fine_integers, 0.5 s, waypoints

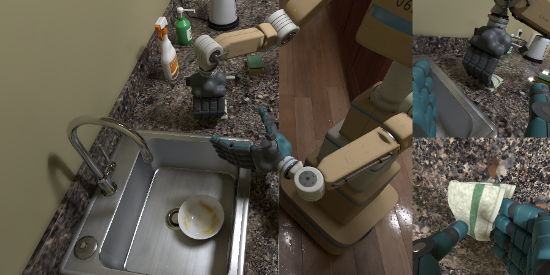R 570 -400 912, 0 -12 -99, 54 84 -10, 44, tips 0 -36 180, 43 34 183, 14 34 183, -14 34 183, -43 34 183. L 593 -168 990, 0 -99 -11, -97 -2 23, 156, tips 0 97 180, 43 -93 183, 14 -93 183, -14 -93 183, -43 -93 183. Camera 974 258 1650, -32 -56 -77, -81 58 -8
56992,-40036,91163,8648,29773,-1779,4448,0,-3614,18038,4273,3414,18343,1424,3414,18343,-1424,3414,18343,-4273,3414,18343,59331,-16793,98993,13928,-11104,9902,15640,0,9658,18025,4273,-9336,18344,1424,-9336,18344,-1425,-9336,18344,-4273,-9336,18344

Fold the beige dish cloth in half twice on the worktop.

56600,-40621,91112,8782,29792,-1964,6366,0,-4459,18039,4273,4704,18335,1424,4704,18335,-1424,4203,18335,-4273,4203,18335,59330,-16767,98986,13935,-11103,9903,15640,0,9662,18023,4273,-9340,18342,1424,-9340,18342,-1424,-9340,18342,-4273,-9340,18342
